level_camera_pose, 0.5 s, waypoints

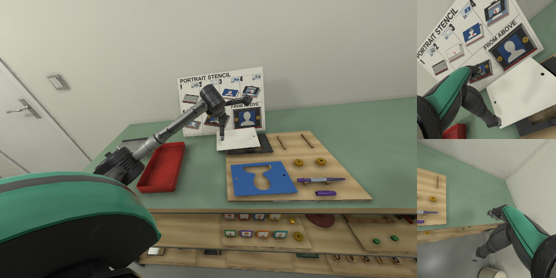R 434 167 111, 0 100 0, 65 0 76, 96, tips 15 -12 123, 21 106 124, 4 106 125, -13 107 122, -28 104 102. L 13 322 518, 0 99 13, -6 13 -99, 96, tips 15 19 119, 21 -112 120, 4 -115 120, -12 -113 118, -34 -115 94. Base. Head 41 26. Camera 409, -8 58 81, 99 14 0
R608542278500600500565500576096t500500500i500500500m500500500r500500500l500500500 L503580379500599513494513401096t500500500i500500500m500500500r500500500l500500500 B500500500 E500500

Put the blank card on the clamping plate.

L512581378500599513493513401096t499499501i500500501m500501500r500499500l500499499 E499500
